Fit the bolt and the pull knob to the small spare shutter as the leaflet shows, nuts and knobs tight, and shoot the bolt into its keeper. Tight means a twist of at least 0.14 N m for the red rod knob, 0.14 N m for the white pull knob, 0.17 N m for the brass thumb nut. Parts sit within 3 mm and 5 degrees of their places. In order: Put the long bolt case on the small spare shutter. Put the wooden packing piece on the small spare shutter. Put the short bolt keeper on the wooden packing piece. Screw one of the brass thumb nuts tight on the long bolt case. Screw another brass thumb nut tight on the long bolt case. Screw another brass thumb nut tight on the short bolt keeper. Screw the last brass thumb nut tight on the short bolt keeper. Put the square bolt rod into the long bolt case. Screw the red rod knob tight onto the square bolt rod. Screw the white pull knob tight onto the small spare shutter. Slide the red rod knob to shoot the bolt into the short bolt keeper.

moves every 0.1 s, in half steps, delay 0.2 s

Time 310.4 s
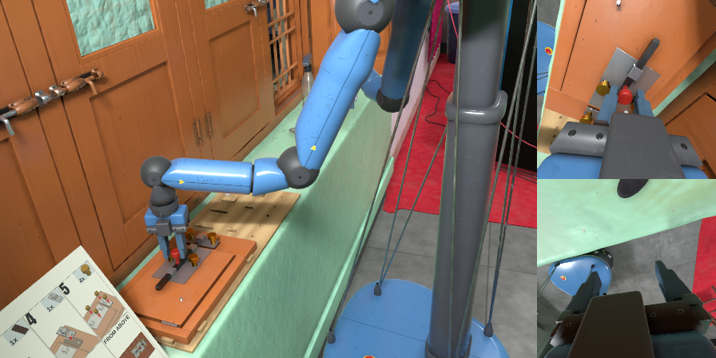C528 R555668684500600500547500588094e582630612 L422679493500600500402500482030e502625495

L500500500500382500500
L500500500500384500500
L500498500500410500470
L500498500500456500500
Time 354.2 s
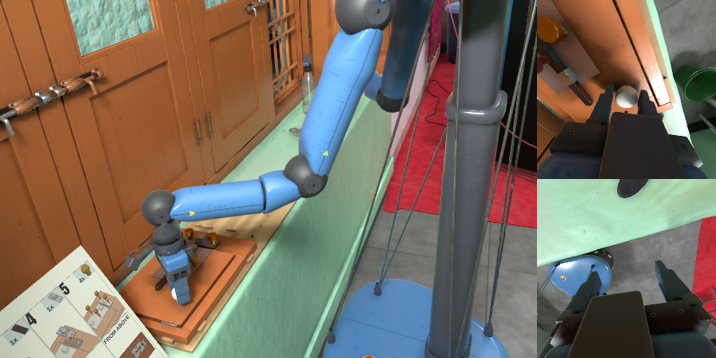C528 R555668684500600500547500588094e582630612 L429685463500600500549500413043e506626485

L497456512500492500500
L493452530500480500500
L486458562500458500500
L478468589500440500500
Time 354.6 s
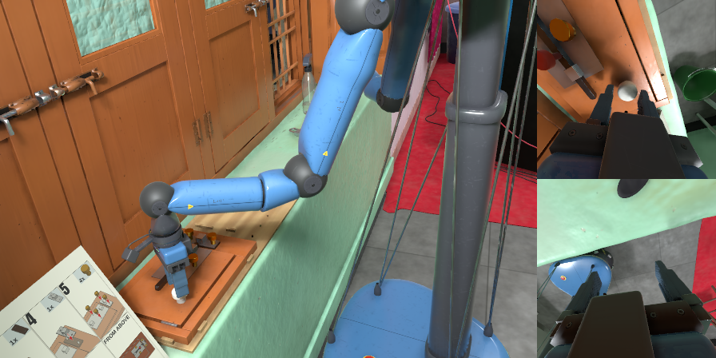C528 R555668684500600500547500588094e582630612 L428678465500600500553500415036e505626486

L475482602500436500500
L476498599500440500500
L484510576501456498500
L494514548503474499500
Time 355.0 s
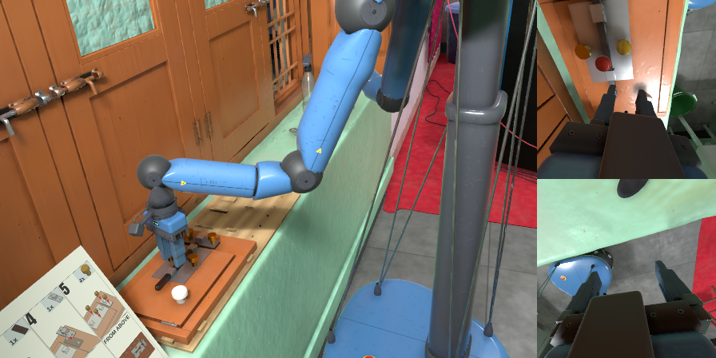C528 R555668684500600500547500588094e582630612 L424672484500600500584500445036e502625493

L498510523502488501500
hold
hold
hold
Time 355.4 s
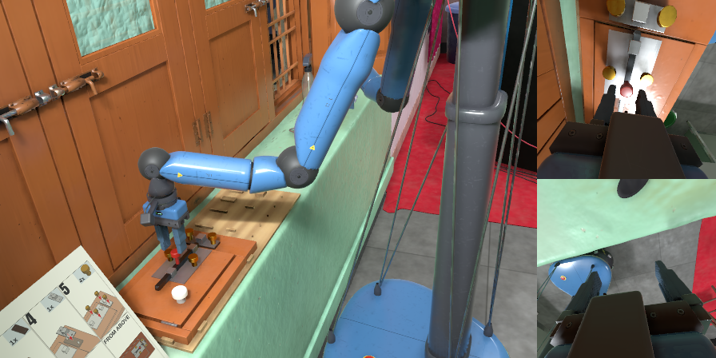C528 R555668684500600500547500588094e582630612 L422674493500600500592500461036e502625495

L500512500
L498524499
L500526500
L501520498
